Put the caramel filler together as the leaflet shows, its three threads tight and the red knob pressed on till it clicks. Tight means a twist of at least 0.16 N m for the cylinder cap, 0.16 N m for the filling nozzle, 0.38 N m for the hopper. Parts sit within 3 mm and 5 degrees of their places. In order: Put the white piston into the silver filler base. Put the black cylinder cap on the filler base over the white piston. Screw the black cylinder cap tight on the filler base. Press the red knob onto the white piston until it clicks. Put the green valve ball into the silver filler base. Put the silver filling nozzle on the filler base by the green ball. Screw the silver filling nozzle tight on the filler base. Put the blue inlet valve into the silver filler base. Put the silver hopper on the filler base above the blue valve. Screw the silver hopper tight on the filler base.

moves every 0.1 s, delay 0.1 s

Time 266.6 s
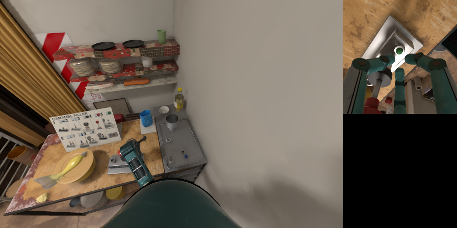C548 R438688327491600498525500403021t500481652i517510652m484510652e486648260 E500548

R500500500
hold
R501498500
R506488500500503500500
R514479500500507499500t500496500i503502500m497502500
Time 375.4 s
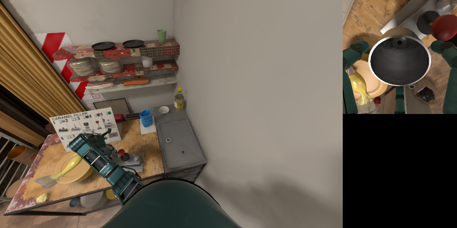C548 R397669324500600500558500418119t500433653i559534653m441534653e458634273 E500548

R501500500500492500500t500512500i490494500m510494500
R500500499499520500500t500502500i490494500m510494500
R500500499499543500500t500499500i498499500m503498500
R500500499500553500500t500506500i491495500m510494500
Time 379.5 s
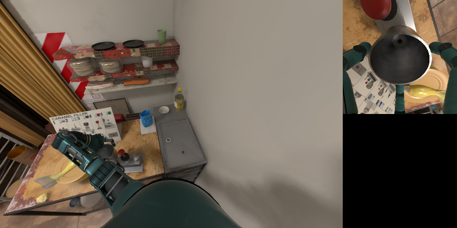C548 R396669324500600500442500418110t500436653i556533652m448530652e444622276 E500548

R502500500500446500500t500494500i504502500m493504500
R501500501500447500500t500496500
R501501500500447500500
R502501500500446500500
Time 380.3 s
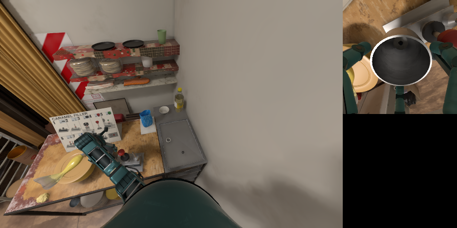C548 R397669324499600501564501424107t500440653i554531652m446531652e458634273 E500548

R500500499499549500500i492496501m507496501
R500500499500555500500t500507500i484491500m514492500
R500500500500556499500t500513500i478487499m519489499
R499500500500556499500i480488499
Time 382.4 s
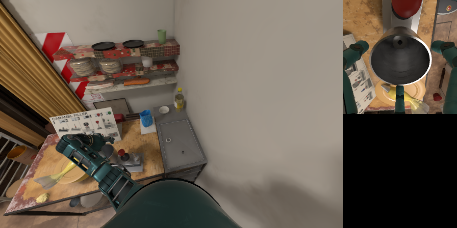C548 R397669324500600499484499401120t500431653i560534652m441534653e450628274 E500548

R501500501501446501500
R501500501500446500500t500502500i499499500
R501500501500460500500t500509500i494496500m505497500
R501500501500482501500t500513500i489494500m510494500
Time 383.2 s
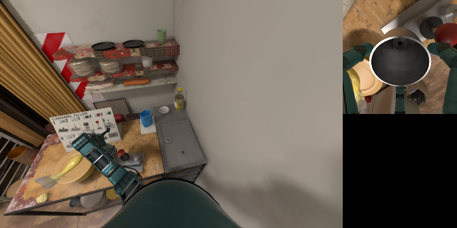C548 R397669325500600499527499404108t500439653i554531652m445532652e454631273 E500548

R499500500500556499500t500512500i478487499m521488499
R499500500500556499500i479488499m519489499
R499500501500555499500
R499500501500555499500i480488499m517490499
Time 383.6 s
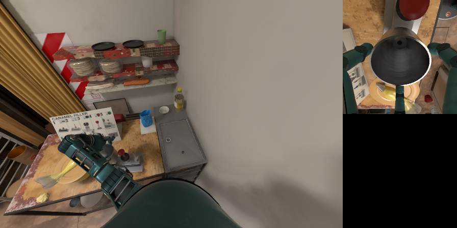C548 R397669325499600499446499416105t500440653i553531652m447530653e444621276 E500548

R499499501501541499500t500505500i491494500m508495500
R499500501t500499500i500500501m499500500
R499500501500489500500i501500500
R499500501499464500500t500499500i501501500m498501500
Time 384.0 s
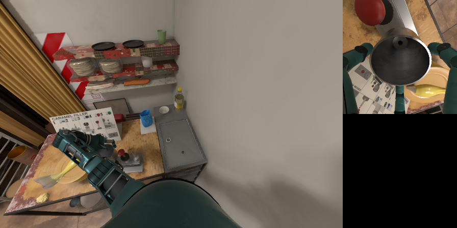C548 R397669325500600501422500438108t500438653i555532653m447531652e441616279 E500548

R501500500499450500500t500498500m497502500
R501500500500446500500t500497500i501501500m496502500
R501500501501446500500t500494500i504502500m495503500
R501500500501447500500t500495500
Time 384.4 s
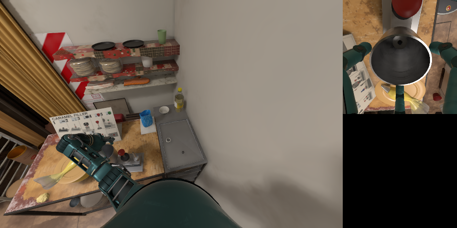C548 R397669325500600499484500401113t500435653i557533652m444533653e450628274 E500548

R501501500500447500500
R500501500500446501500t500501500i499500500m500500499
R500500501500460501500t500510500i494497500m506497500
R501500501500482500500t500514500i489494500m510494500
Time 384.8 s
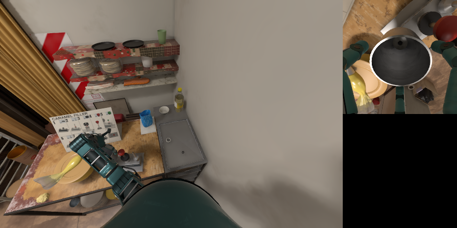C548 R397669324500600500559500419119t500432653i559534652m441534652e458634274 E500548

R501500500500509500500t500510500i489494500m511494500
R500501499499536500500t500499500i499500500m501499500
R500501499499551500500t500500501i492496501m509495501
R500500500500555500500t500507500i484491500m515491500
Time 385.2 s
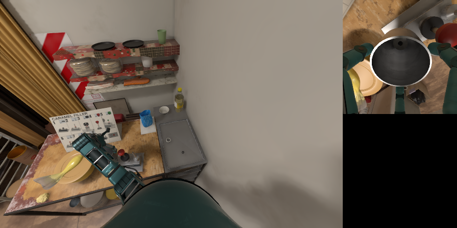C548 R397670324500600499536499407108t500439653i555532652m445532652e454631273 E500548

R500500500500555500500t500513500i479488499m520488499
R499500501500555499500m519489499
R499500501500556499500
R499500500500556499500i482488500m517490500
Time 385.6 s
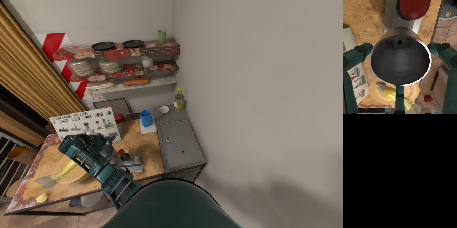C548 R397670325499600500446499416105t500439653i553531652m448530652e444622276 E500548

R500500501500541499500t500506500i491494500m508495500
Rt500501500i501500500m499500500
R499500501t500499500
Rt500498500i501500500m498501500
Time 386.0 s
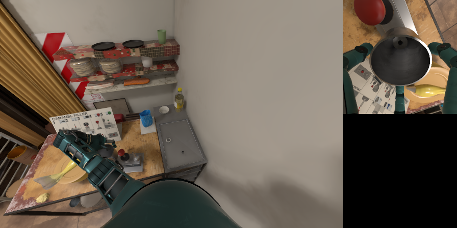C548 R397670325500600500420500440108t500438653i555532652m447531652e440614280 E500548

Rt500498500i501500500m498501500
Rt500497500i502501500m497502500
Rt500495500i504503500m495503500
hold
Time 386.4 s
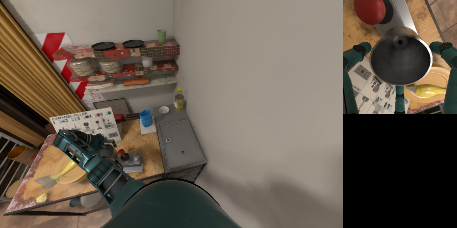C548 R397670325500600500420500440115t500434653i558533652m443533652e439614280 E500548

hold
hold
R500500500500478500500
R500500499500455500500
R502500499501447500500
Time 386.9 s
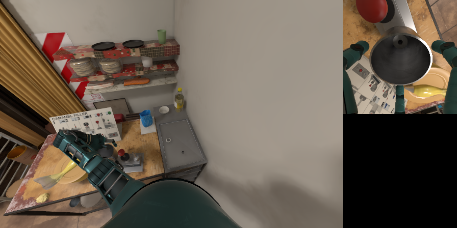C548 R397670325500600499436499423120t500432653i560535652m441534652e443620276 E500548

R502499500501446500500
R502499500500446500500
R501499500500446500500
R501500500500447501500
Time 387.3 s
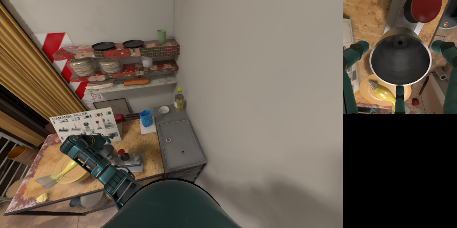C548 R397669324500600500513500401120t500432653i560535652m441534652e454631273 E500548

R500500500500450501500t500504499i497498500m503499500
R500500501500468500500t500510499i492495500m507496500
R501500501500492500500t500512500i489494500m511494500
R501501500500521500500i489494500m510494500
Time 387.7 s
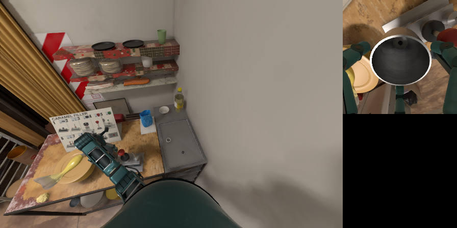C548 R397669324500600500565500424109t500439652i555532652m445532652e458634274 E500548

R500501500500544500500t500497501i497498501m504498501
R500501500500553500500t500503501i489494501m511494501
R499501500500555500500t500510500i482489500m518489500
R499501501500556500500t500514500i480488499m520488499
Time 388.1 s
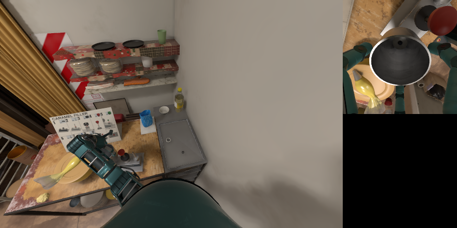C548 R397670325499600500508500400107t500438653i553531653m447531653e451629274 E500548

R499501501500555499500m519489499
R499501501500555499500
R500500501500551499500t500509500i485491500m514492500
R500500501500531499500t500503500i495497500m504497500
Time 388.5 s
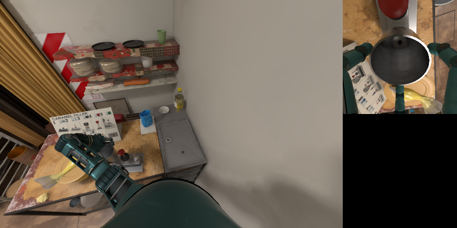C548 R397670325499600501426500433105t500439653i553531653m448530653e441617279 E500548

R500501501500507499500t500499500i501500500m499500500
R500501501499480500500t500499500m499501500
R500501501499458500500t500498500i501500500m498501500
R501500500500449500500t500498500i501500500m497502500
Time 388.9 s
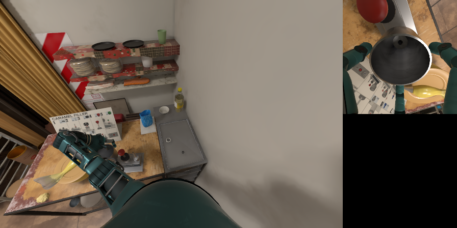C548 R397670325500600500435500424109t500437653i556532652m447531653e443620277 E500548

R501500500500448500500t500494500i504502500m495503500
R501500500500448500500m495503500
R501500500501451500500t500505499i497498500m503499499
R501500500501469501500t500513499i490494500m509495499
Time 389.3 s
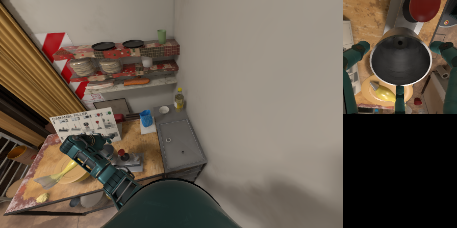C548 R397670324500600500508500400119t500432653i559534652m442534653e453631273 E500548

R501500500500492501500t500513499i489494500m510494500
R500500500499520500500t500499500i499499500m502499500
R500500500499542500500t500504501i492496501m510494501
R500500499500552500500t500511500i485491500m517490500
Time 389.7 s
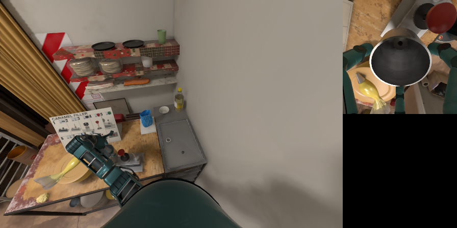C548 R397670324500600499505499400108t500438652i554531652m445532652e451629273 E500548

R499500500500553499500t500515500i481489500m520488500
R499500500500553499500
R499500500500549500500t500511500i486492500m514492500
R499500501500530499500t500504500i496497500m505497500
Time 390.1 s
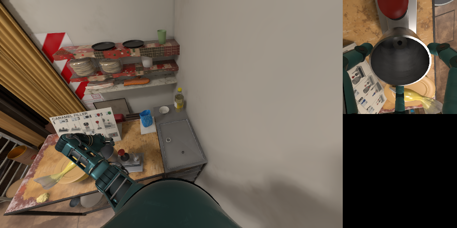C548 R397670324499600500432500426105t500439653i553530653m447531653e441617278 E500548

R500499501500507499500t500499500i501500500m499500500
R500499500500481500500t500499500i501501500m498501500
R500499500500460500500t500498500i501501500m498501500
R500500500500450500500t500498500i501501500m497502500
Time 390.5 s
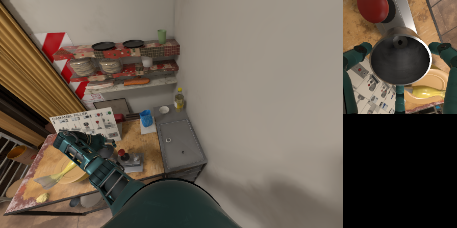C548 R397670324500600500443500418110t500437653i556532652m446531653e444621276 E500548

R500500500500452500500t500502500i499500500m503499500
R501500500500470500500t500502500m506497500
R500501500500492500500i498499500m501499500
R500501500500519500500t500507500i491495501m508496501
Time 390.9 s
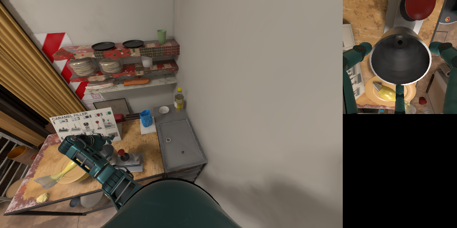C548 R396669324500600500486500401109t500438653i556532652m446531652e449627274 E500548

R501501500500541500500t500513500i483490500m515491500
R500500500500551500500t500516499i479488499m520488499
R500500500500550500500
R501499501501532500500i482489499
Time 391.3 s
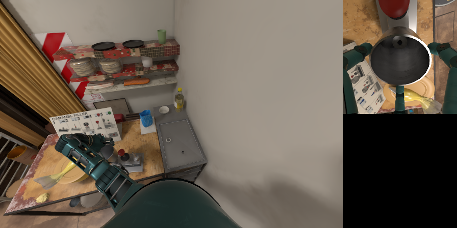C548 R397670324500600500434500425105t500439653i553531652m448530653e441617278 E500548

hold
R499499500500504500500i480489500
hold
hold
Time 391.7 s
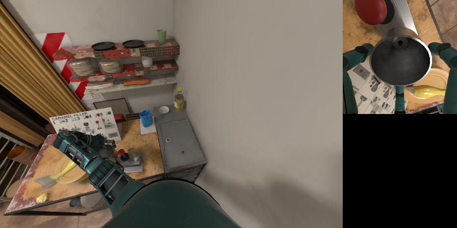C548 R397670325500600500422500437105t500440652i554531652m448530653e440615279 E500548

Rt500511500i485491500m514492500
R500499500t500504500i495497500m505497500
Rt500499500i501500500m499500500
Rt500499500m499501500
Rt500498500i501501500m498501500
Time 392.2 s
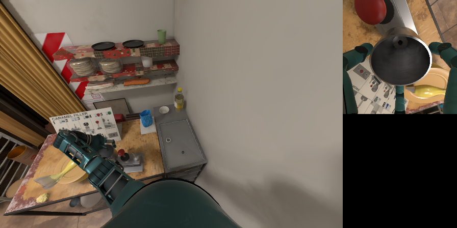C548 R397670325500600501421500439109t500438652i556532652m447531653e440615279 E500548

Rt500498500i501501500m498501500
Rt500494500i504503500m495503500
Rt500494500i505503500m495503500
Ri503501500
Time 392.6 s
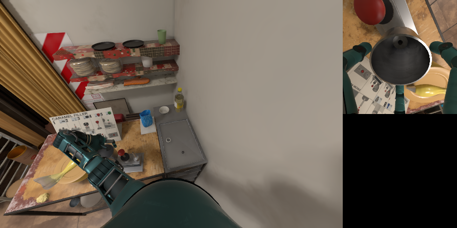C548 R397670325500600501421500439116t500434652i559534652m444533653e440615279 E500548

hold
Ri499499500
hold
R500500500500496500500
R499499500500478500500
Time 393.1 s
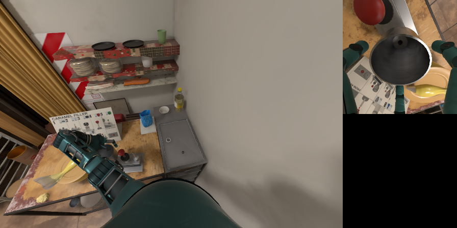C548 R397670325500600500421500439120t500431652i560535652m441534653e440615279 E500548

R499497500500463500500
R501490500500473500500
R502482500500490500500
R501475501
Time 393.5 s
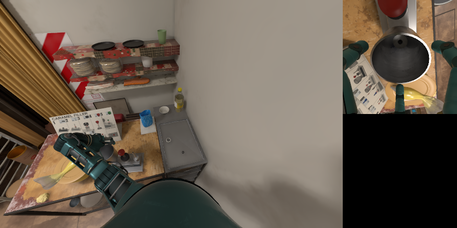C548 R397667325500600500449500414120t500431652i560534652m441534653e444621276 E500548

R499472501
R499476501
R500483500
R500491499
